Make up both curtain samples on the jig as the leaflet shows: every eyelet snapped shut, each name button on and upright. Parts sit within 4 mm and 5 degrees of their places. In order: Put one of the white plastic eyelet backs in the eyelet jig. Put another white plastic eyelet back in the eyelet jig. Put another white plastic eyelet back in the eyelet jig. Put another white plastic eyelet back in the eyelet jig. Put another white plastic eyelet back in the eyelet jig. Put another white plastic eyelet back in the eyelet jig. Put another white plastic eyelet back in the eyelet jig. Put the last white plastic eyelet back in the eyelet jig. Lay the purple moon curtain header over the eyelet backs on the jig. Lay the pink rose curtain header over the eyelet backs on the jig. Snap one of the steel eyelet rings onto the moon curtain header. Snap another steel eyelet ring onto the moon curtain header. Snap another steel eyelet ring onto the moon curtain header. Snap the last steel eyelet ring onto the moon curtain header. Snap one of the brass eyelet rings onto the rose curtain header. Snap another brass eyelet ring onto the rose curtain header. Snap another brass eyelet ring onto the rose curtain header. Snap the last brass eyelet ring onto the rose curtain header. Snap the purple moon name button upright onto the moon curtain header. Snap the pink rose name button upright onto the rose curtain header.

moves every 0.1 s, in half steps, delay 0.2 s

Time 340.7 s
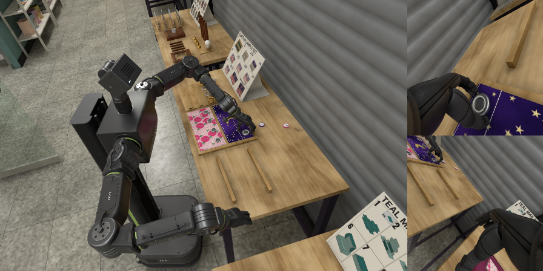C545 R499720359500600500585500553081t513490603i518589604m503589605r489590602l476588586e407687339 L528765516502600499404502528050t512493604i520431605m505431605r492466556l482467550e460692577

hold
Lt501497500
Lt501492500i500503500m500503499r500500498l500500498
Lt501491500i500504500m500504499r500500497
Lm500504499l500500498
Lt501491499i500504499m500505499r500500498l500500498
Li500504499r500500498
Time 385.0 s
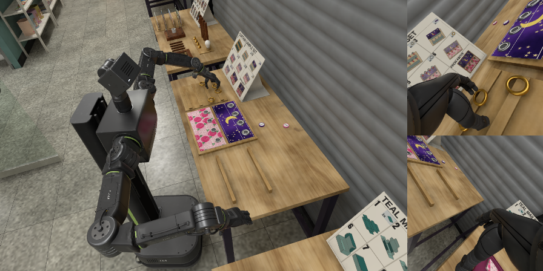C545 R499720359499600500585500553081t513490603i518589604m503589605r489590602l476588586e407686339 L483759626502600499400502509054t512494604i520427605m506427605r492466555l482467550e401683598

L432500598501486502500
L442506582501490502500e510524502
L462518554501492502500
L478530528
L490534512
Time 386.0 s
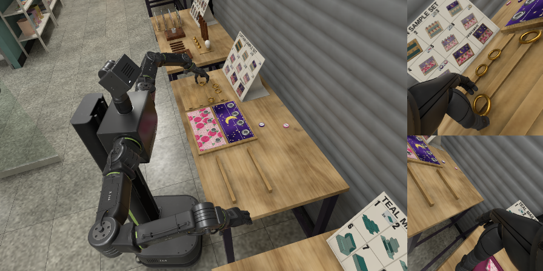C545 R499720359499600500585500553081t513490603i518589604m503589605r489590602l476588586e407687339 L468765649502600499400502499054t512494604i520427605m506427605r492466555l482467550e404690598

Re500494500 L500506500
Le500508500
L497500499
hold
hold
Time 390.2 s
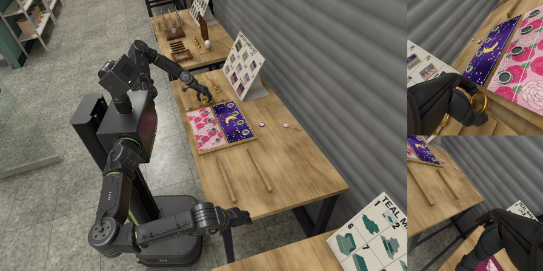C545 R499720359499600500585500553081t513490603i518589604m503589605r489590602l476588586e407687339 L472760587502600500402502522042t513488605i520434605m505433605r492466553l482467548e393668594

L504500431497508499500
L503502434499508498500
L503512447
L502522468
L501524484
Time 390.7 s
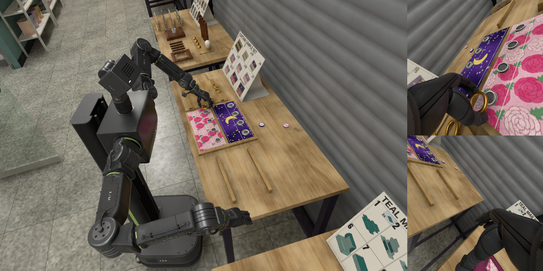C545 R499720359499600500585500553081t513490603i518589604m503589605r489590602l476588586e407687339 L473760573502600499404502527042t513488605i520434605m505433605r492466553l482467548e396668595

L500520496
L497512499
L496506500
hold
hold
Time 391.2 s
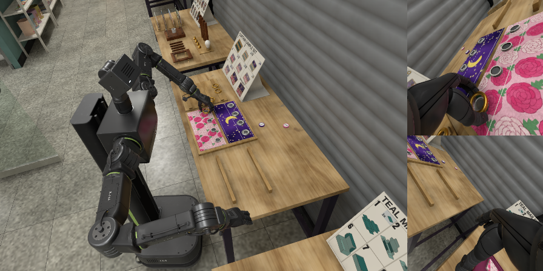C545 R499720359499600500585500553081t513490603i518589604m503589605r489590602l476588586e407687339 L474764569502600499404502529042t513488605i520434605m505433605r492466553l482467548e396674596

hold
Lt500498500
Lt500499500i500501500
Lt500501500i500499500m500499500
Lt500502500i500498500m500498500
Lt500503500i500498500m500498500
Lt500503500i500497500m500497500
Lt500506500i500496500m500496500
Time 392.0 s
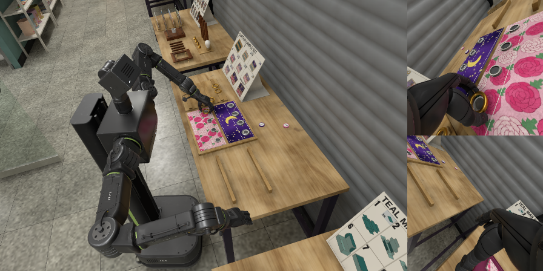C545 R499720359499600500585500553081t513490603i518589604m503589605r489590602l476588586e407687339 L474765569502600499404502529044t512488605i520432605m505432605r492466553l482467548e396675596

Lt500506500
Lt500505500
L498500501t500504500
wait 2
Lt501501500
L497494499t501500500
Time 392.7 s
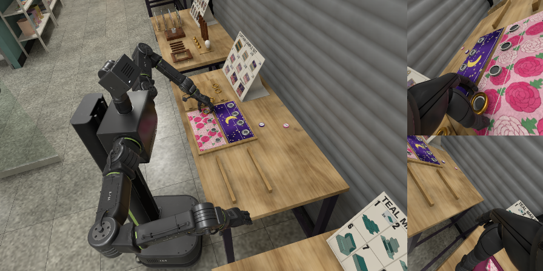C545 R499720359499600500585500553081t513490603i518589604m503589605r489590602l476588586e407687339 L473765569502600499404502529055t512495605i520428605m506428605r492466553l482467548e396675596

L497490499
L497488499t500499500l500500501
L498488501t500498500r500500501
Lr500500502l500500501
Ll500500501
L498498501l500500501
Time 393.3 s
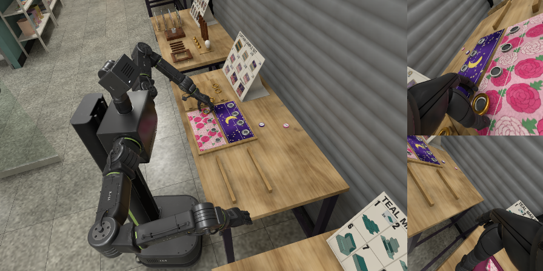C545 R499720359499600500585500553081t513490603i518589604m503589605r489590602l476588586e407687339 L473763569502600499404502529054t513494605i520428605m506428605r492466554l482467548e395673596

Ll500500501
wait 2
Lt499495500i500505500m500506500
L498498501t499489500i500511500m500511500
Lt500489500i500512500m500512500
Lt500496500i500502500m500502500
Lt501484496i499508498m500508497r500500499l500500499
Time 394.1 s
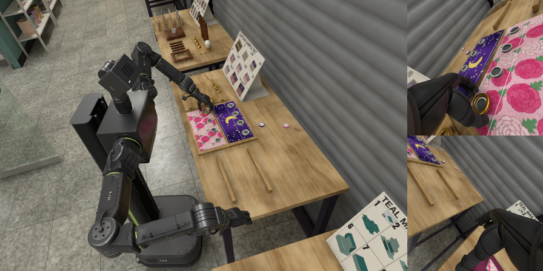C545 R499720359499600500585500553081t513490603i518589604m503589605r489590602l476588586e407687339 L473763569502600499404502529043t512489605i520433605m506433606r492466555l482467550e395673596

Lt503470490i498515496m499515494r500500497l501500498
Lt504464484i498520494m499519492
Lt499511503i501495502m500495503r500500502l500500501
Lr500500502
L498500501
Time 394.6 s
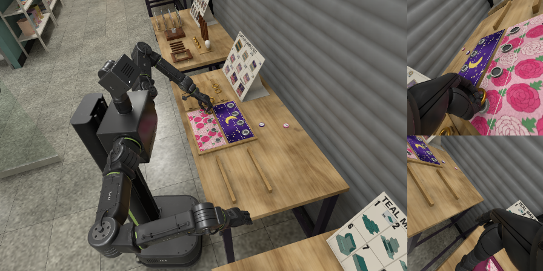C545 R499720359499600500585500553081t513490603i518589604m503589605r489590602l476588586e407687339 L473762569502600499404502529000t515458597i519452602m505452600r492466553l482467548e395673596

L497504499r500500501
L497506499m500499500
L497510499
L497510499
L497510499
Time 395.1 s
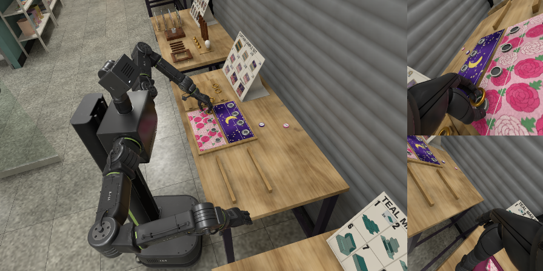C545 R499720359499600500585500553081t513490603i518589604m503589605r489590602l476588586e407687339 L473763569502600499404502529027t513480604i520441606m505441606r492466555l482467550e395673596

L498510501
L498508501
L496508502
hold
hold
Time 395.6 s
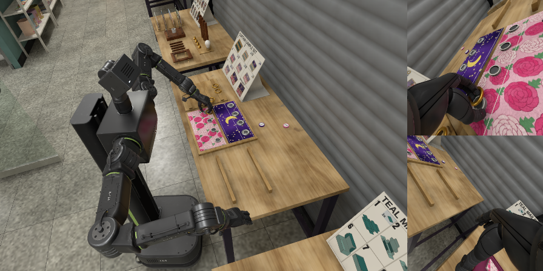C545 R499720359500600500585500553081t513490603i518589604m503589605r489590602l476588586e407687339 L473765568502600499404502529028t512481604i520441606m505441605r492466555l482467550e396675596

Lt501500501
hold
L499504503
L499500503t502501501m500501500
L499494503
L499488503
L499486503
L498488501
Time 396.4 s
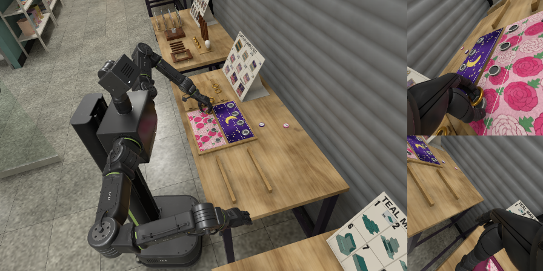C545 R499720359499600500585500553081t513490603i518589604m503589605r489590602l476588586e407687339 L473764568501600499404502529027t512480605i520441606m505441606r492466555l482467550e396674596

Lt499500500
Lt499500499
hold
hold
L498502501
L498504501
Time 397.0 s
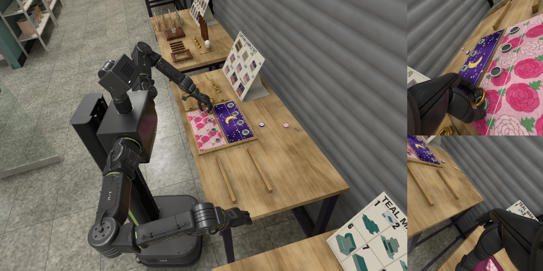C545 R499720359499600500585500553081t513490603i518589604m503589605r489590602l476588586e407687339 L473763569502600499404502529027t513481604i520441606m505441605r492466555l482467550e395673596

L496504502
L495502503
L490500503
L487500504
L484500503
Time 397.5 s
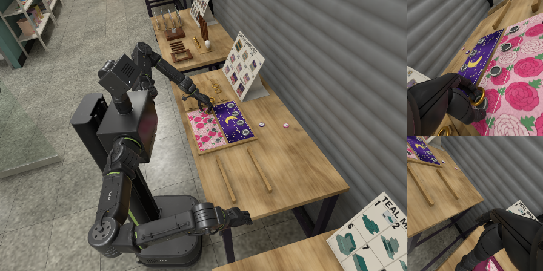C545 R499720359499600500585500553081t513490603i518589604m503589605r489590602l476588586e407687339 L473763569502600499404502529027t513481604i520441606m505441605r492466555l482467550e395673596

L483500506
L482498504
L485498505
L486498503
L486500503
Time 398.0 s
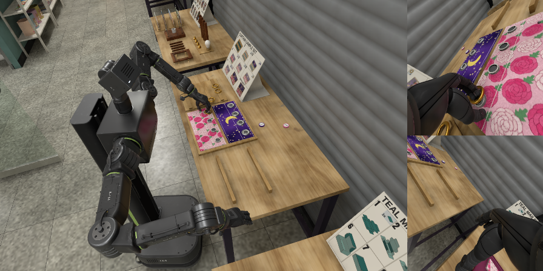C545 R499720359499600500585500553081t513490603i518589604m503589605r489590602l476588586e407687339 L470763570502600499404502529027t513481604i520441606m505441605r492466555l482467550e394671595

L488500504
L490500503
L492500502
L491500500
hold
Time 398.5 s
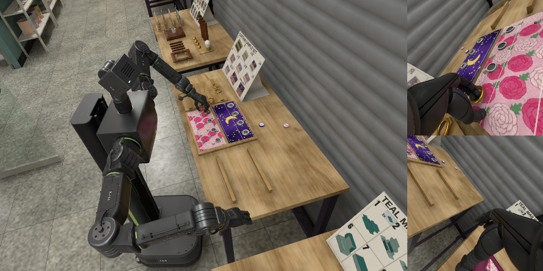C545 R499720359499600500585500553081t513490603i518589604m503589605r489590602l476588586e407687339 L468763570502600499404502529027t513481604i520441606m505441605r492466555l482467550e393670594

L496498500
hold
hold
hold
hold
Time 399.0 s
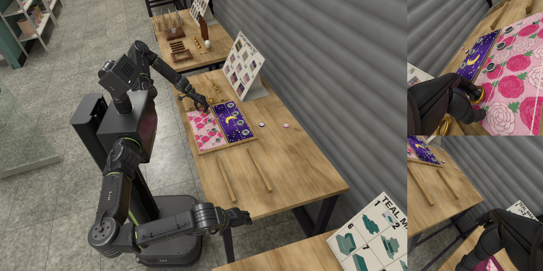C545 R499720359499600500585500553081t513490603i518589604m503589605r489590602l476588586e407687339 L467763570502600499404502529027t513481604i520441606m505441605r492466555l482467550e392670594

L496500502
L495500503
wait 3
L499496498
L504492498
L513490494
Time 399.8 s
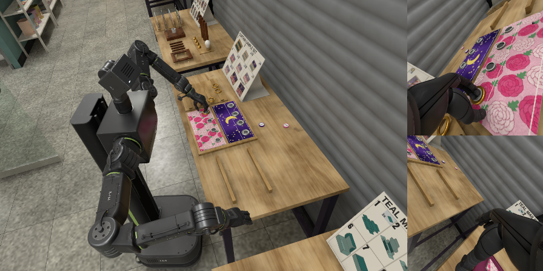C545 R499720359499600500585500553081t513490603i518589604m503589605r489590602l476588586e407687339 L467763571502600499404502529027t513481604i520441606m505441605r492466555l482467550e392669594

L522492491
L529496490
L529498490
L523502493
L513504496
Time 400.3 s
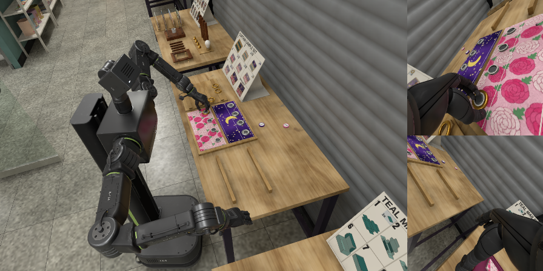C545 R499720359499600500585500553081t513490603i518589604m503589605r489590602l476588586e407687339 L470762569502600499404502529027t513481604i520441606m505441605r492466555l482467550e394670595

L506506499
L500508500
L500510500
L497512499
L498516501
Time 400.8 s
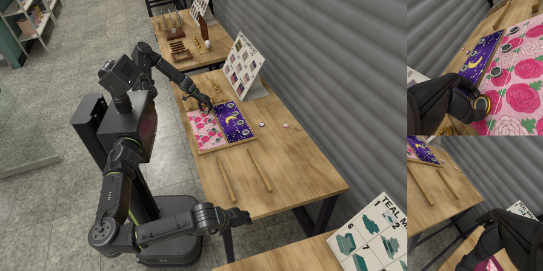C545 R499720359499600500585500553081t513490603i518589604m503589605r489590602l476588586e407687339 L473763569502600499404502529027t513481604i520441606m505441605r492466555l482467550e396673596

L498518501t501499501
L499518503m500499500
L500518504
Lt503499501
hold
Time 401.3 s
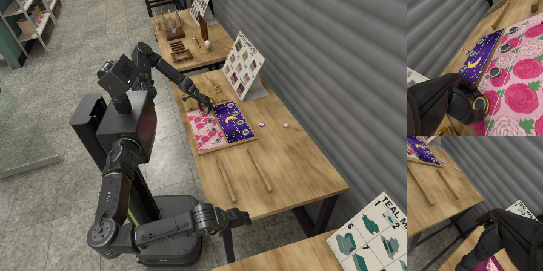C545 R498720358500600501585500553081t513490603i518589604m503589605r489590602l476588586e407687339 L473763568502600500404502529028t510481604i520441606m505441605r492466555l482467550e396674596

Lt504498501
Lt504497500
L501510506m501498502
L500504504t505497500
L502498504
L502494504i499500500m500498502
